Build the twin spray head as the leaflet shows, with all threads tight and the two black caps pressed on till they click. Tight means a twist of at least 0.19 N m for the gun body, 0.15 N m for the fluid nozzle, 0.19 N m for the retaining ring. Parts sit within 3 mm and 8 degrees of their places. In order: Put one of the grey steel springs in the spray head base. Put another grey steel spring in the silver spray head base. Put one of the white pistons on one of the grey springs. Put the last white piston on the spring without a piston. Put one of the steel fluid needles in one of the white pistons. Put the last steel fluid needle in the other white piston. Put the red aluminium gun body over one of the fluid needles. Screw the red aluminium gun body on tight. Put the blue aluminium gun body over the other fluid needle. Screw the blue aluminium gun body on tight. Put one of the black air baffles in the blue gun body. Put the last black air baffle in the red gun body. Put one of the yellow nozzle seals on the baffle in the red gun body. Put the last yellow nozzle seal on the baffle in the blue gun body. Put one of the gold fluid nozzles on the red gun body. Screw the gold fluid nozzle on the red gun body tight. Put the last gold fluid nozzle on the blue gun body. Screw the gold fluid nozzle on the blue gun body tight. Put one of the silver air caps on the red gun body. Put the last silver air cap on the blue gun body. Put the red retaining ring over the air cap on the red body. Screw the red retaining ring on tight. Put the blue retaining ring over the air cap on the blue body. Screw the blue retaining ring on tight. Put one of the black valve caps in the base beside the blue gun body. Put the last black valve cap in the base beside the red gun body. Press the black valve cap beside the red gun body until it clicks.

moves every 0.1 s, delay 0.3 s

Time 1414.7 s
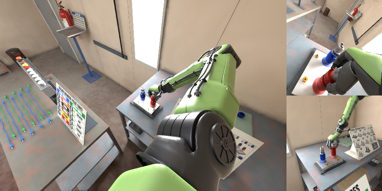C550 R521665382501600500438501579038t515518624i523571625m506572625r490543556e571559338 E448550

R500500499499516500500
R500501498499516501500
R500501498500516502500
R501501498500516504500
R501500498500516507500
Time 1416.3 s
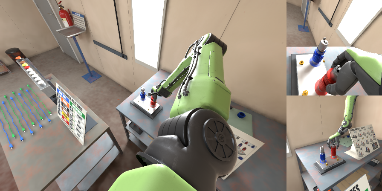C550 R521665382490600500491499600044t515516624i524575626m506576625r490543556e559552344 E448550

Rr500499505
R499500500500497498500r500499504
R499500500501491495500
R498500500501486493500r500500501
R499500500500484494500r500500501
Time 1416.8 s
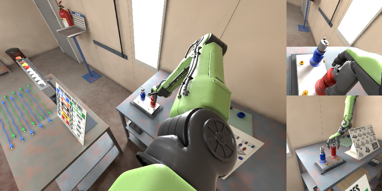C550 R521665382490600500490500600061t515509624i524585626m506585625r490541563e559552344 E448550

R500500499499484496500
R500500499500484499500
R500500499500484500500
R500500500501484500500
R499501500501484499500
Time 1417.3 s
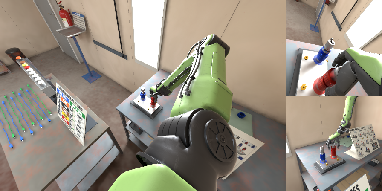C550 R521665382500600499468501595061t515508624i524585626m506585625r490540566e562553343 E448550

R499502500501484499500
R499501500499484500500
R501500500498484502500
R501499500498484502500
R501499499500485501500
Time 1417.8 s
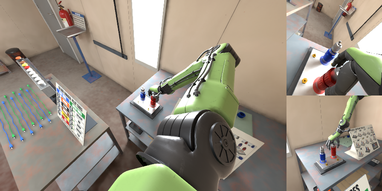C550 R521666382502600500442501582061t515508624i524585626m506585625r490540566e571558337 E448550

R500499499501485500500
R499498499503484499500
R499498499504484498500
R500498499505484498500
R500499499506484498500
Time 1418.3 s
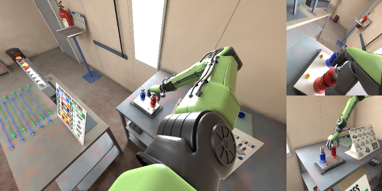C550 R521666381500600499422501562061t515508624i524585626m506585625r490540566e573560336 E448550

R500499499506484498500
R500499499504488498500
R500500499502494498500
hold
R500500500500500500500
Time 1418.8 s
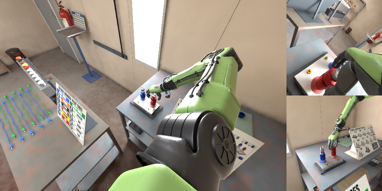C550 R521665381503600509407499537061t515508624i524585626m506585625r490540566e573560336 E448550

hold
hold
Rt500506501i500497500m500495500
hold
Rt500505500i500496500m500495500
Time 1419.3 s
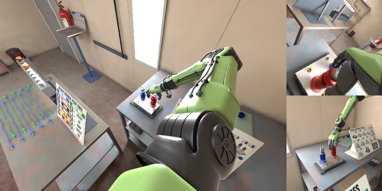C550 R521665381504599511405500532061t515508624i524585626m506585625r490540566e573560336 E448550

Rt500503500i500496500m500495500
Rt500503500i500496500m500495500
Rt500504500i500495500m500495500
Rt500504500i500494500m500495500
Rt500505500i500494500m500499500
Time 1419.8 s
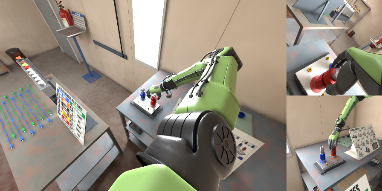C550 R521665381503599511405500532050t515515625i524581626m506579626r490540566e573560336 E448550

Rt500505500i500493500
Rt500500499i500493499
Rt500504499i499497499m500496499
Rt501509498i499495498m500494498r500500498
R500500500499503501500t501513498i499494499m500493498r500500497
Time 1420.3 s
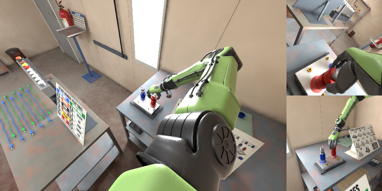C550 R521665381503599511405500532040t515519625i524573626m506575626r490540566e573560336 E448550

R500500500497509501500t501509499i499496499m500496499r500500497
R499500501495514502500i499495499r500500497
R499501501494516502500m500495499r500500497
R499501501494517503500r500500497
R500501501495516502500t502510498r500500497
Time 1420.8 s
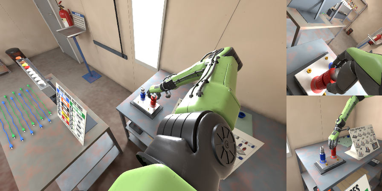C550 R521665381503600508408500540039t514519624i524573625m506574625r490540563e573560336 E448550

R500502500496516502500t502512498r500501497
R500502500497516501500t502513498i500495499m500495499
R500502500499516500500r500501498
R500502499502516498500r500501498
R499502499502516498500
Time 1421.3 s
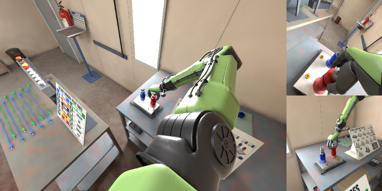C550 R521665382500600498424501564038t514519624i524572625m506573625r490541558e572559337 E448550

R500501499501516499500
R500500500500516500500
R500500500500516501500t504513498r500501500
R500499500499516501500
R500499499499516501500
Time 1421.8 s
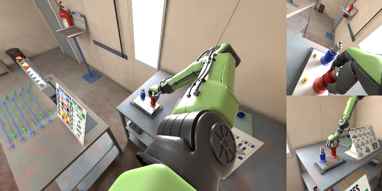C550 R521665382501600500445501583038t513519624i524571625m506573625r490542556e571558338 E448550

R500500499500516501500
R500500499501516502500
R500500499501516504500
R501500500500516507500
R501500500499512507500
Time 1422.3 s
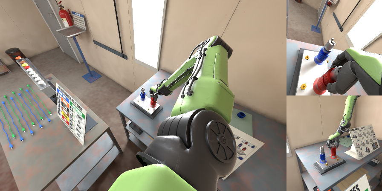C550 R521665382499600499468501595038t514519624i525572625m506574625r490543556e563554342 E448550

R500500500500506504500t504512498i498494499
R500500500500502501500t502506499i499497499m500497499
Rt499500500i501500500m500500501
Rt499499500i501501500m500502500
Rt500497500i500503500m500503500
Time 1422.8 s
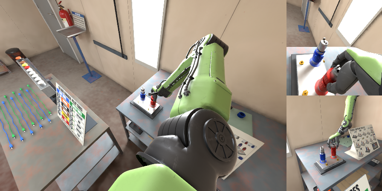C550 R521665382490599500491499600038t515520624i524572625m506574625r490543556e560553344 E448550

Rt500496500i500504500m500504500
Rt500492500i500508500m500507500r500499502
Rt500492500i499509500m500508500r500499505
Rr500499505
Rt501498500r500499506
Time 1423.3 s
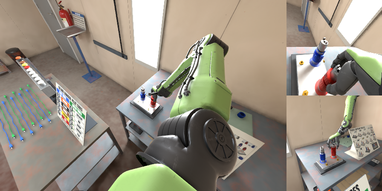C550 R521665382490599500491499600046t514516624i525576625m506578626r490543556e560553343 E448550

Rr500499505
R499499500500497498500r500499504
R498499499500491494500
R498499499500486492500
R499500500500484494500
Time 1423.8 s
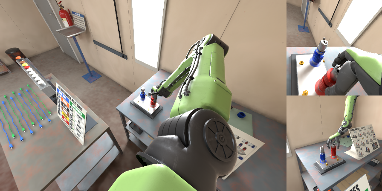C550 R521665382490599500491499600060t515509624i524584625m506585626r490541564e560553343 E448550

R500501500500484497500
R501500500500484499500
R500500500500484499500
R499500500501484499500
R498501499501484499500
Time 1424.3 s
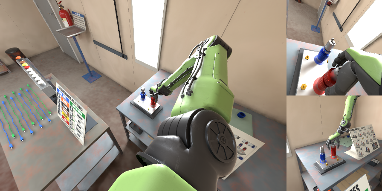C550 R521665382500600499466501594060t515509624i524584625m506585626r490540566e563553342 E448550

R499501499500484499500
R500501500499484500500
R501500500498484502500
R501499500498484502500
R500498500500484501500
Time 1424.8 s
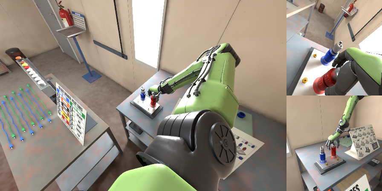C550 R521666382502600499440502580060t515509624i524584625m506585626r490540566e571558338 E448550

R500498499502484500500
R500499499503485499500
R500499499504485498500
R500499499505484498500
R499499498505484498500
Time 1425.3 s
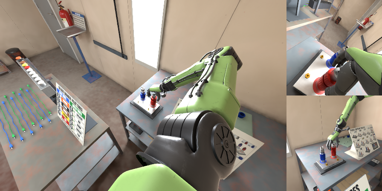C550 R521665382501600500420501559060t515509624i524584625m506585626r490540566e573560336 E448550

R499499499505484498500
R499499499505488498500
R500499500503494499500
hold
hold
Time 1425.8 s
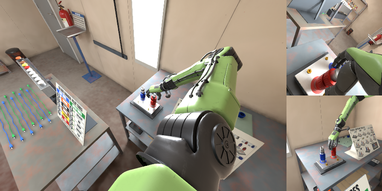C550 R521665382503600509406500535060t515509624i524584625m506585626r490540566e573560336 E448550

hold
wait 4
Rt500505500i500495500m500495500
hold
Rt500505500i500495500m500495500
Rt500504500i500495500m500495500
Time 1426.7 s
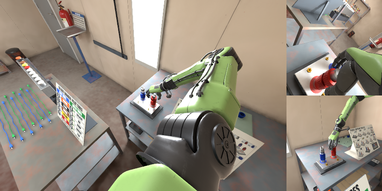C550 R521665382503599511405500532060t515509624i524584625m506585626r490540566e573560336 E448550

Rt500504500i500495500m500495500
Rt500504500i500495500m500494500
Rt500504500i500495500m500494500
Rt500504500i500495500m500494500
Rt500499500i500495500m500499500
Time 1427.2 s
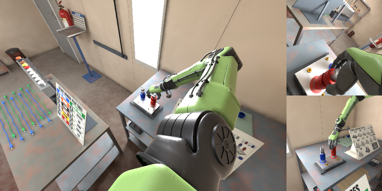C550 R521665382503599511405500532044t515516624i524576625m506576626r490540566e573560336 E448550

Rt500504500i500499500m500498499
Rt500509499i499498499m500496498r500500498
Rt501511498i499497499m500495498r500500497
R500500499t501508499m500496499
Rt500508499i500496500m500494499r500500497
R500500500498503500500r500500497
R500500500496509501500
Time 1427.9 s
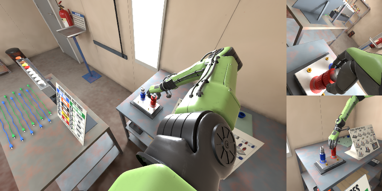C550 R521665382503599511405500532039t515519624i524572625m506573625r490541564e573560336 E448550

R500501500495514502500t501509499r500500497
R500501500495516503500
R500502501495516502500t503511498i499496499r500501497
R500502501495516502500t503512498i499495499m500493498
R500503500495517502500
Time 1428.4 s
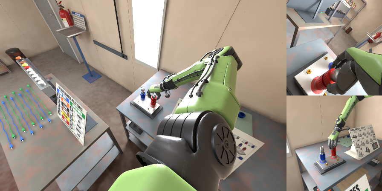C550 R521665382503600506409500542039t514518624i524572626m507573626r490541560e573560336 E448550

R500503499497517501500r500501499
R500503499499516499500t503513498
R500503498501516498500r500501499
R500502498502516498500
R500501498501516499500
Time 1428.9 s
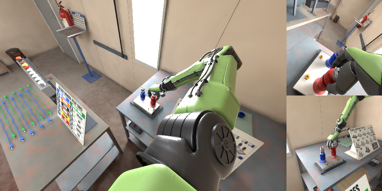C550 R520665382500600498426501567038t514518624i524571625m507572625r490542557e572559337 E448550

R500500498500516501500
R500499499499516502500
R501499499499516502500t505513498
R501500499499516500500
R500500498500516500500
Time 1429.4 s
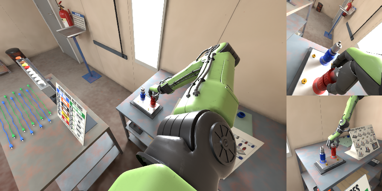C550 R521665382501600500447501585038t514518624i524571625m507572625r490543556e570557338 E448550

R499500498501516502500
R500500498500516505500
R501500498499516507500
R501500498499513507500
Rt501511498i499493498
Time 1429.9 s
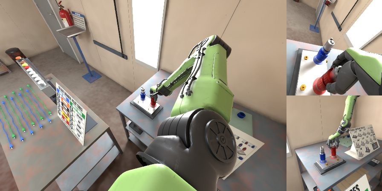C550 R521665382498600500474500596038t516519624i524572626m507572625r490543556e562553343 E448550

R499500498500502501500t501506499i499496499m500496499
Rt500499500i500499500m500499500
Rt500498500i500501500m500501500
Rt500497500i500503500m500502500
Rt500496500i500504500m500503500
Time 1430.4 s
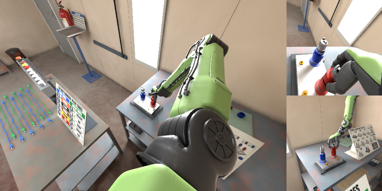C550 R521665382490600500491499600038t516519624i524573625m507573625r490543556e560553344 E448550

Rt500493500i500509500m500508500r500499502
Rt500493500i500510499m500511499r500499505
Ri500507499m500508499r500499506
Ri500502500m500503500r500499506
Rm500499500r500499505
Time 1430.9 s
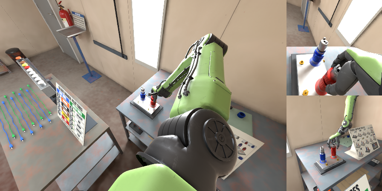C550 R521665381490600500491499600049t516514624i524578626m506578626r490542556e560553344 E448550

R499500500500497498500r500499504
R499500500501490494500t499499500
R498500500501486493500
R499500500500484494500
R499499500499484497500
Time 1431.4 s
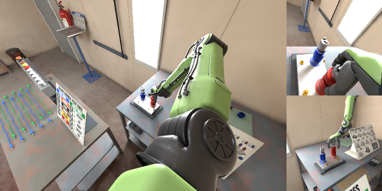C550 R521665382491600500489499599060t516509624i524585625m506585625r490540565e559553344 E448550

R500499500500484499500
R500500500500484500500
R500501500501484499500
R499501499501484499500
R499501499500484499500
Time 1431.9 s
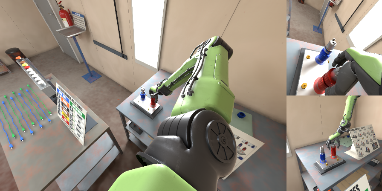C550 R521665381500600499463501593061t515509624i524585626m506585625r490540566e565555341 E448550

R499501500499484500500
R500500501498485502500
R501500501498485502500
R501498500500484501500
R500498499502484500500
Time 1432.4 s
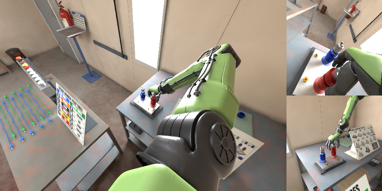C550 R521666381502600499438502578061t515509624i524585626m506585625r490540566e571558337 E448550

R500498499503484499500
R500498498504484498500
R499498499505484498500
R499499499505485498500
R500499498506485498500
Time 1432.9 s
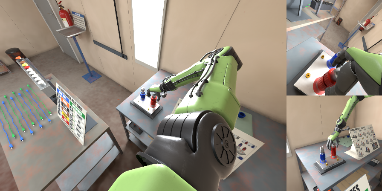C550 R521665381501600500418501557061t515509624i524585626m506585625r490540566e573560336 E448550

R501499498505488498500
R500499499
R500500500500498499500
hold
R500500500500500500500
